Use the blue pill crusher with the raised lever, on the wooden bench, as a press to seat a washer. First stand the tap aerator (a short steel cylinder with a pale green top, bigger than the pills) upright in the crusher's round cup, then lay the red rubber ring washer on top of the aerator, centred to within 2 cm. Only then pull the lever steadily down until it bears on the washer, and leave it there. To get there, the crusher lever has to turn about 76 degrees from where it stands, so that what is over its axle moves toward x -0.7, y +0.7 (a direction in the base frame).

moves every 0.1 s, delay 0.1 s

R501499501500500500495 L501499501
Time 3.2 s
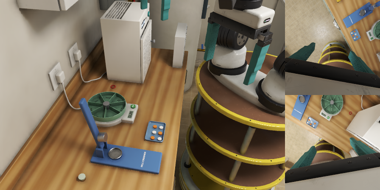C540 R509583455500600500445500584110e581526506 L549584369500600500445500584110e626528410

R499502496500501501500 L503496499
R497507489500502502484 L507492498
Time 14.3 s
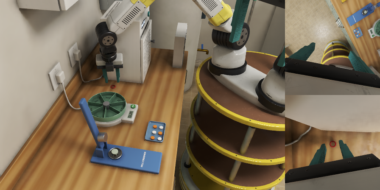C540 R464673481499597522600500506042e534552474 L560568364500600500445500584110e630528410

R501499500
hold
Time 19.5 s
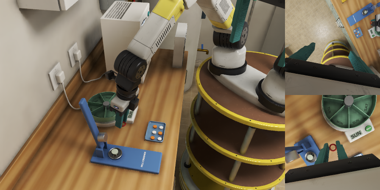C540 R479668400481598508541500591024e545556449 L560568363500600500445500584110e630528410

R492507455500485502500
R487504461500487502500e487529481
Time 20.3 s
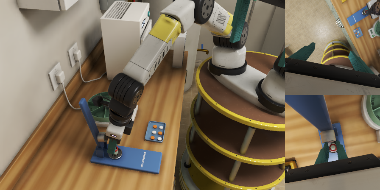C540 R473670380478597505520500598024e540569440 L560568363500600500445500584110e630528410

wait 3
R500499502
hold
hold
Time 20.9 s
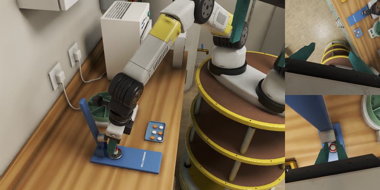C540 R472670380478597505520500598024e540569440 L560568363500600500445500584110e630528410

hold
R501503501
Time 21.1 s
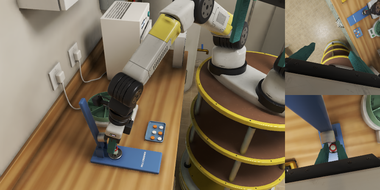C540 R472670380478597505520500598024e540569440 L560568363500600500445500584110e630528410

R501507501
R501508501
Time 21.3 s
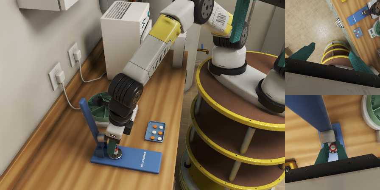C540 R472672380478597505520500598024e540570440 L560568363500600500445500584110e630528410

R501506501500500500515
R501503501500500500509
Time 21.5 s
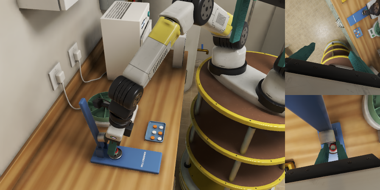C540 R472673380478597505520500598024e539570439 L560568363500600500445500584110e630528410

hold
hold
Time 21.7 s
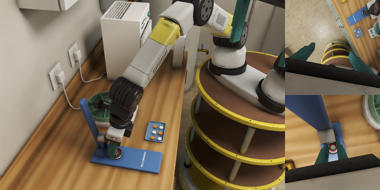C540 R473674380478597505520500598033e539571439 L560568363500600500445500584110e630528410

hold
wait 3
R503491501
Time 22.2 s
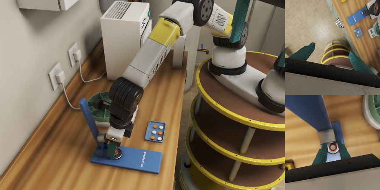C540 R473674380478597505520500598033e539571439 L560568363500600500445500584110e630528410

R506483502500500500503
R513475506500500501500
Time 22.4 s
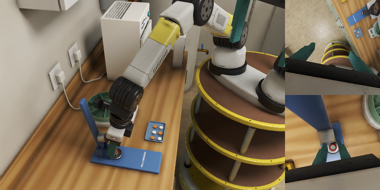C540 R473671380478597505520500598033e541568440 L560568363500600500445500584110e630528410

R519470510500500503516
R521468514501500504500
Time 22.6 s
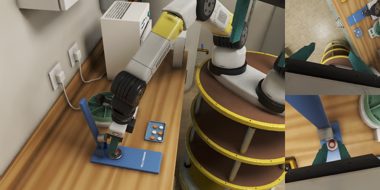C540 R476666382477597505520500598033e545562442 L560568363500600500445500584110e630528410

R519469516502500505527
R511466513502500505500
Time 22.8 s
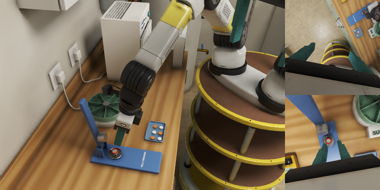C540 R481659385473596506520500598033e550555446 L560568363500600500445500584110e630528410

R502461507502500506500
R492457500502499507500
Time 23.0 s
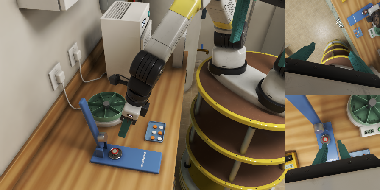C540 R483653387470595506520500598033e552552447 L560568363500600500445500584110e630528410

R485455493502499508500
R482459489501500508500
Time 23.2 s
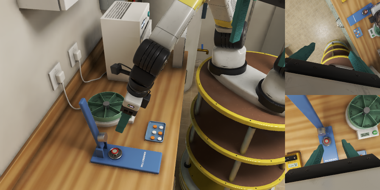C540 R481644387465593507519500598060e555550448 L560568363500600500445500584110e630528410

R479467489501500507500
R472476493501500506500
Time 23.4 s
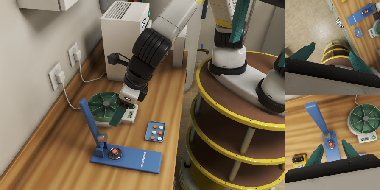C540 R476633384458591508519500598060e556551446 L560568363500600500445500584110e630528410

R465483498501500505500
R462488503501501504500
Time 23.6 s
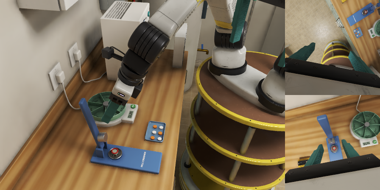C540 R469628382455589509519500598060e553554444 L560568363500600500445500584110e630528410

R464492506500501503500
R472496506500500503500
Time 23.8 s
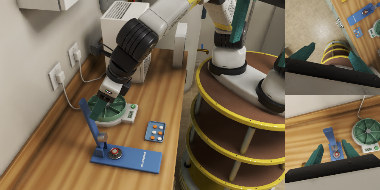C540 R460626383453588510520500598060e549558442 L560568363500600500445500584110e630528410

R482498506
R491499504
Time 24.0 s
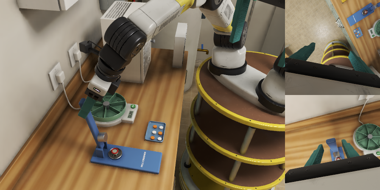C540 R456626384452587510520500598060e548559442 L560568363500600500445500584110e630528410

hold
hold
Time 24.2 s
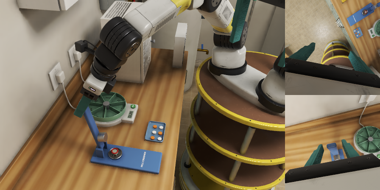C540 R453626384451587510520500598060e547561442 L560568363500600500445500584110e630528410

hold
R501499501500500500467
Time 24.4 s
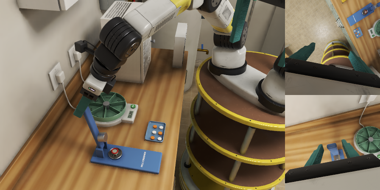C540 R453626384451587510520500598060e547560442 L560568363500600500445500584110e630528410

hold
hold
hold
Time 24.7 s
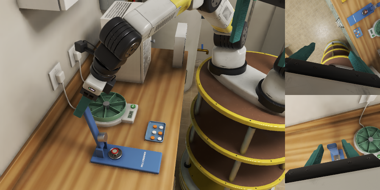C540 R453626384451587510520500598045e547561442 L560568363500600500445500584110e630528410

hold
R501499502500500500497
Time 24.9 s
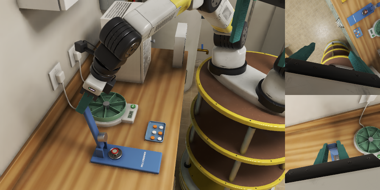C540 R453626384451587510520500598028e547561442 L560568363500600500445500584110e630528410

R502499501
R508498500499500498500
R516497498499500496509
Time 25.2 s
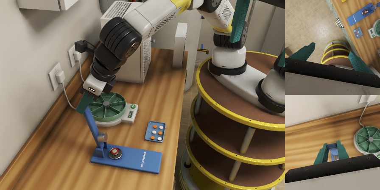C540 R454626384451587510520500598028e547560442 L560568363500600500445500584110e630528410

R524497496499500494500
R530499494498500492500
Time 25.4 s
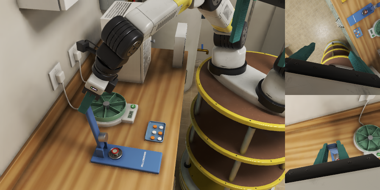C540 R457625383454588510520500598028e548558443 L560568363500600500445500584110e630528410

R534501494498500490500
R537504494498500490500
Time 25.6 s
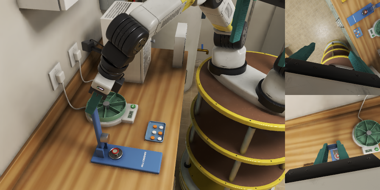C540 R462625382458590509520500598028e549558443 L560568364500600500445500584110e630528410

R538508493498500489500
R537510494498500489500
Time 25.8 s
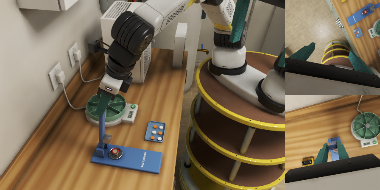C540 R472626380466594507520500598028e551555444 L560568363500600500445500584110e630528410

R536514494497500489500
R535517494498500490500
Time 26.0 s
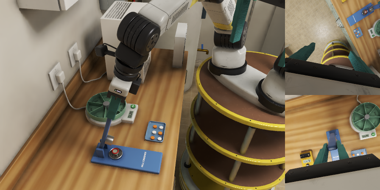C540 R480629378474596505520500598028e552554445 L560568363500600500445500584110e630528410

R533520495498500490500e495502502
R531522495498500489500
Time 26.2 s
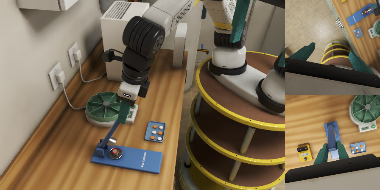C540 R488633377480598504520500598028e552554446 L560568363500600500445500584110e630528410

R528524496498500489500
R526527496498500489500
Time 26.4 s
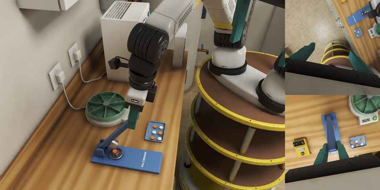C540 R494638375488599503520500598028e551554446 L560568363500600500445500584110e630528410

R520525497498500491500
R517523498498500492500
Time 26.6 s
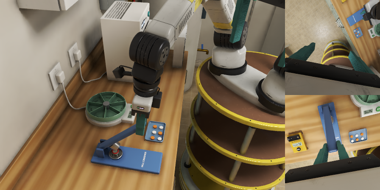C540 R499642374493600501520500598028e550554446 L560568363500600500445500584110e630528410

R513520499498500493500
R510517500499500495500
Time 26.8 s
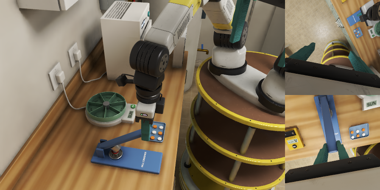C540 R503647374499600500520500598028e549556446 L560568363500600500445500584110e630528410

R507514500499500496500
R505511500499500496500
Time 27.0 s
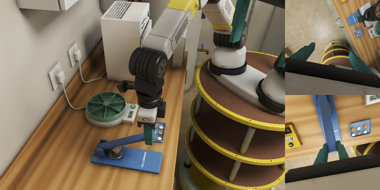C540 R505652373504600499520500598028e547557445 L560568363500600500445500584110e630528410

R504509501
R503507501500500498500
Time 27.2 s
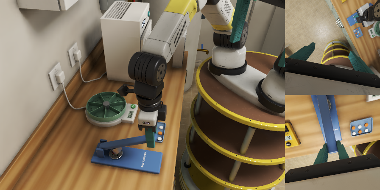C540 R506654373507600499520500598028e546558445 L560568363500600500445500584110e630528410

R502504501
hold
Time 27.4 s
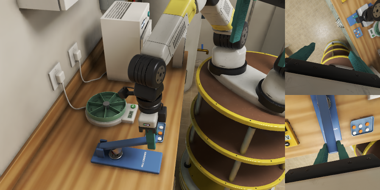C540 R507655373508600499520500598028e546559445 L560568363500600500445500584110e630528410

hold
R501501501500500500514
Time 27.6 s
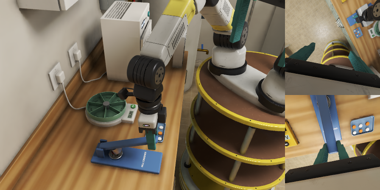C540 R507655373508600498520500598028e546559445 L560568363500600500445500584110e630528410

R501501501500500500508
hold
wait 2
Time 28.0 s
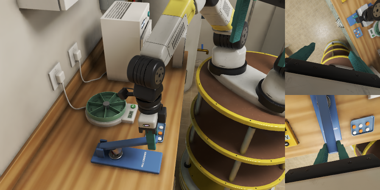C540 R507655373508600498520500598028e546559445 L560568363500600500445500584110e630528410

hold
R501497502500500500521
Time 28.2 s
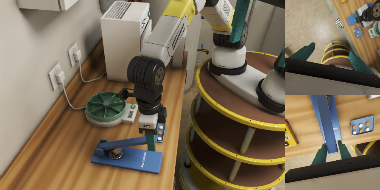C540 R507656373508600498520500598036e546559445 L560568363500600500445500584110e630528410

R500489502
R500480501500500500540
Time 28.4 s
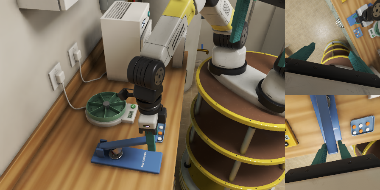C540 R507655373509600499520500598036e546558445 L560568363500600500445500584110e630528410

R500469501499500500540
R499460501500500500540
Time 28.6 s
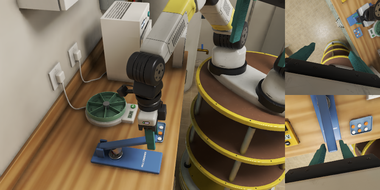C540 R507652373509600499520500598055e546558446 L560568363500600500445500584110e630528410

R499457502500500500534
R500460501
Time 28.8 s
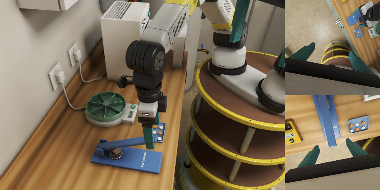C540 R506641373508600498520500598105e548555448 L560568363500600500445500584110e630528410

R500468501
R500477501
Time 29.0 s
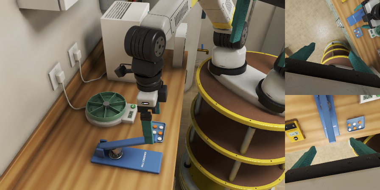C540 R506632373508600498520500598110e549554448 L560568363500600500445500584110e630528410

R500489502
hold
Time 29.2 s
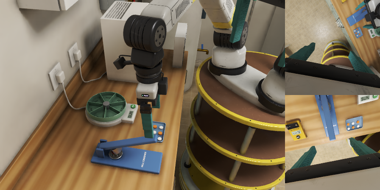C540 R506628373508600498520500598110e549554448 L560568363500600500445500584110e630528410

hold
hold
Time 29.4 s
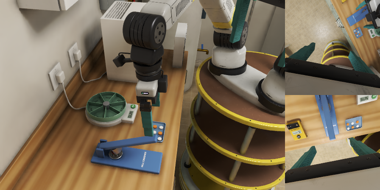C540 R506628373508600498520500598110e549554448 L560568363500600500445500584110e630528410

R501499501
hold
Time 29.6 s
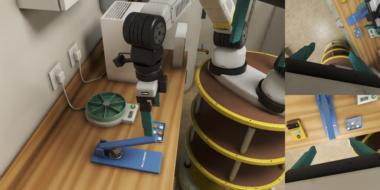C540 R506628373509600498520500598110e549554448 L560568363500600500445500584110e630528410

hold
hold
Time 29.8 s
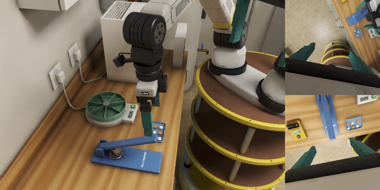C540 R506628373509600498520500598110e549554448 L560568363500600500445500584110e630528410

hold
hold
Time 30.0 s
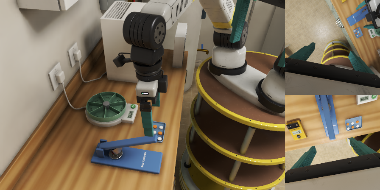C540 R506628373509600498520500598110e549554448 L560568363500600500445500584110e630528410

done
